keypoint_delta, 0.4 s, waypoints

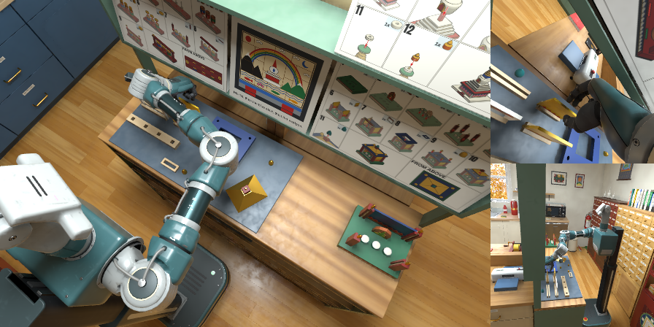R -252 910 629, 17 98 -11, 53 0 85, 26, tips 15 26 124, 24 68 125, 6 67 125, -10 40 66, -21 39 59. Base. Camera 1027, -4 92 39, 100 5 0

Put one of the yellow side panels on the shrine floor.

R505522501499500500499500500t500500500i499501500m500500500r500500499l501500499 B500500500
